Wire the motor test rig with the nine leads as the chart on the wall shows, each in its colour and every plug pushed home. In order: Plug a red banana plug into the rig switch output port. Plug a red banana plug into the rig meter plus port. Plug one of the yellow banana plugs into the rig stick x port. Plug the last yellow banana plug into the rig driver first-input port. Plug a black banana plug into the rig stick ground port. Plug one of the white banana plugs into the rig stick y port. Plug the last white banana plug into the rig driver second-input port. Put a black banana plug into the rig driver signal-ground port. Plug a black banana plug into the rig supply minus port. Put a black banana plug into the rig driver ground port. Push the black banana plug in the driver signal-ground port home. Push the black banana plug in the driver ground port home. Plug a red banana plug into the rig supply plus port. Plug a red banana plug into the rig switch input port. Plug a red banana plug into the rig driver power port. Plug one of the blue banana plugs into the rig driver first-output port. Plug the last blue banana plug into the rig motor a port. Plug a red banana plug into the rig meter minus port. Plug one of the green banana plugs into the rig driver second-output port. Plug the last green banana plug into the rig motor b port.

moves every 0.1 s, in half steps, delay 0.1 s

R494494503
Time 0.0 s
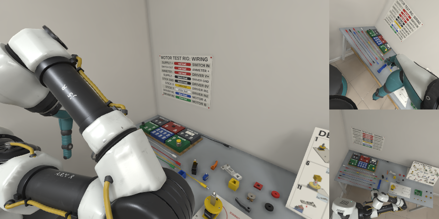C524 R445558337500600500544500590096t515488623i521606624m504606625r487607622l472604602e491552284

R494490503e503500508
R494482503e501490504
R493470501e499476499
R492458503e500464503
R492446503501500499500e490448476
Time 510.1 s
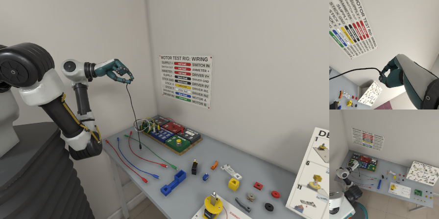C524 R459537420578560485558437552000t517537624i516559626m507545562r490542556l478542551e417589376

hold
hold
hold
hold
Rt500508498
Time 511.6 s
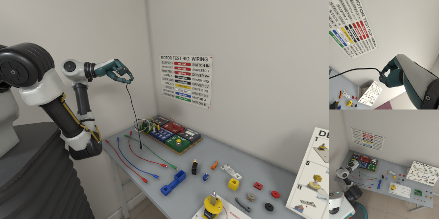C524 R459537420578560485558437552000t516537625i516559626m507545562r490542556l478542551e417589376

hold
hold
hold
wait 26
R503498498496502495500
R509500496491502492500
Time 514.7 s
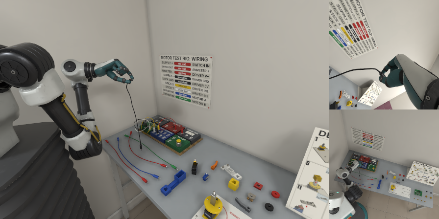C524 R459537420578560485558437552000t516537625i516559626m507545562r490542556l478542551e417589376

R512502496489502488500
R511502495488502491500
R511502495487502489500
R511500495487502489500
R512502496487502489500
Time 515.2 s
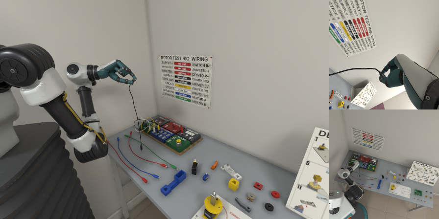C524 R462538418582552478554438556000t516537625i516559626m507545562r490542556l478542551e425589372

R512500496487502489500
R512502496486502488500
R511502495486502488500
R511502495487504489500
R508504497488502491500t500509497i502491497
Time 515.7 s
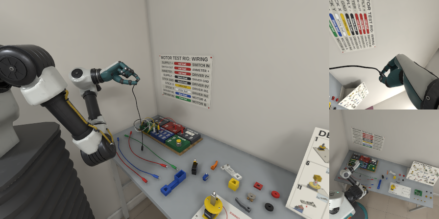C524 R466538417587541472549440563000t516537625i516559626m507545562r490542556l478542551e434588366

R493522510493500500500
R479542523499496513500
R471548529509492526500
R472542526514488532500
R477534522518488534500
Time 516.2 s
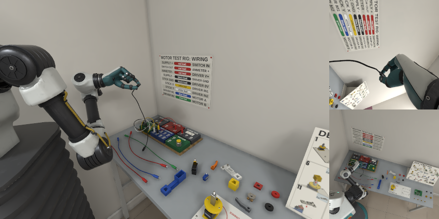C524 R464547421584547473552445565000t515537624i516559626m507545562r490542556l478542551e427590364

R478532521519488536500
R479532523519488536500
R479534525519488536500
R477534527518488534500
R474536529518488534500
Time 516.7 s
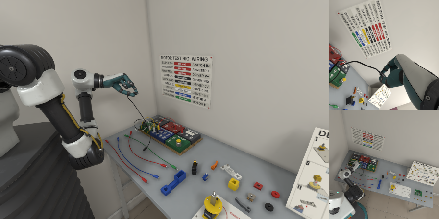C524 R459556426570571488560451563000t515537624i516559626m507545562r490542556l478542551e422591365

R474540532519490536500t502508498
R472544536519492536500
R473552545520494535500
R474554549520494530500
R482538536514498519500
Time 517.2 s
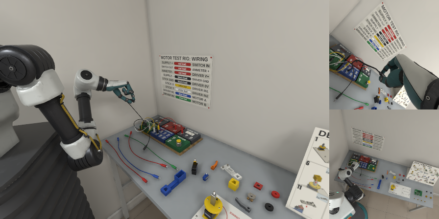C524 R453567436547588506569460561000t515537625i517559626m507545562r490542556l478542551e421591364

R490514517
hold
R497496500501498502500
hold
hold
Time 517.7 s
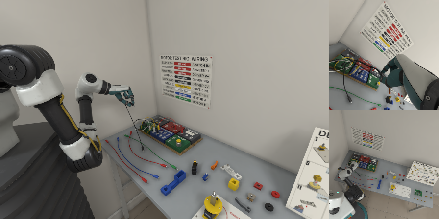C524 R450573441538592512571462559000t515537625i517559626m507545562r490542556l478542551e422591362

hold
R493524528509502506500
R491550556518504514500
R494566574523506521500
R502560578525506521500t502509497
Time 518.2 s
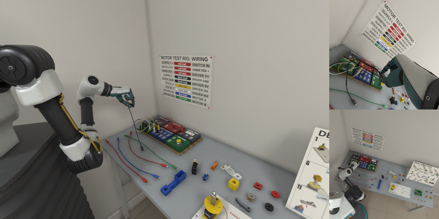C524 R450577445534592517574463556000t515537625i517559626m507545562r490542556l478542551e422591361

R511558579527506520500
R515554581527506520500
R522550581527506520500
R527546584527506520500
R534540584527506520500
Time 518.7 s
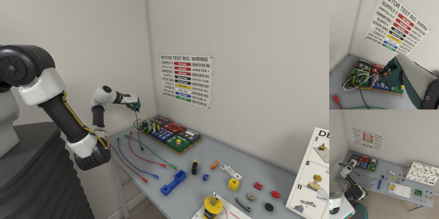C524 R453593467518591537583466543000t516537625i517559626m507545562r490542556l478542551e431588366

R540534585528506521500
R544532584529506523500
R547530584529506526500
R545532581529506526500
R544538580527504527500
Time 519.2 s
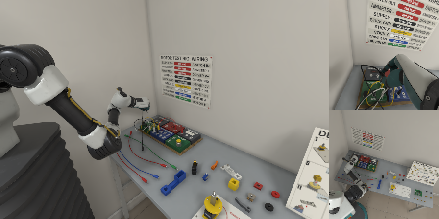C524 R462602487505584554591473533000t516537625i517559626m507545562r490542556l478542551e438585373

R542552574524504529500
R539560566522504531500
R533572555517504530500
R526574543510502527500
R517564530503502520500
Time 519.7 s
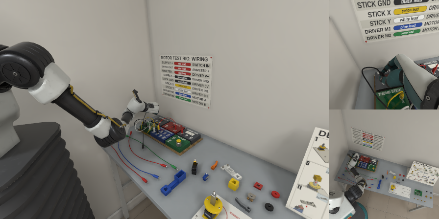C524 R472615505488571569596491526000t516537624i517559626m507545562r490542556l478542551e438581386

R510546517499502513500
R503522508
R500506500498500501500
hold
hold
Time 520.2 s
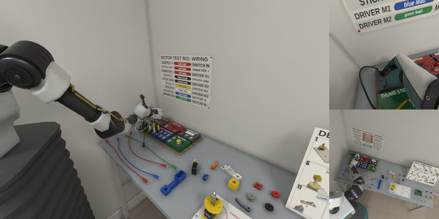C524 R474626509482569570597501525000t516537624i517559626m507545562r490542556l478542551e436577394

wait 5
R499494498
hold
hold
R500500497
R499506496500500497500
